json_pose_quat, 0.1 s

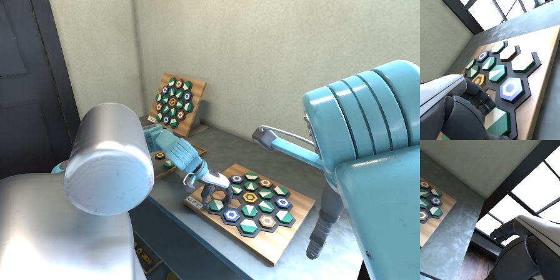R 481 -297 296, 0 0 -100, 100 0 0, 96, tips 15 -12 123, 21 106 124, 4 106 125. L 533 54 36, 0 0 -100, -96 28 0, 48, tips 15 -15 124, 22 -77 125, 4 -79 125. Base. Camera 199 -374 550, 51 73 -46, 83 -56 3
{"right": {"position": [0.481, -0.297, 0.296], "rotation": [0.000, 0.707, 0.707, 0.000], "gripper": 0.096, "thumb": [0.015, -0.012, 0.123], "index": [0.021, 0.106, 0.124], "middle": [0.004, 0.106, 0.125]}, "left": {"position": [0.533, 0.054, 0.036], "rotation": [0.000, 0.601, -0.800, 0.001], "gripper": 0.048, "thumb": [0.015, -0.015, 0.124], "index": [0.022, -0.077, 0.125], "middle": [0.004, -0.079, 0.125]}, "base": [0.000, 0.000, 0.000]}

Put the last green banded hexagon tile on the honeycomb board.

{"right": {"position": [0.482, -0.297, 0.296]}, "left": {"position": [0.533, 0.054, 0.039], "rotation": [0.001, 0.601, -0.800, 0.000], "thumb": [0.015, -0.016, 0.124], "index": [0.022, -0.078, 0.125]}}
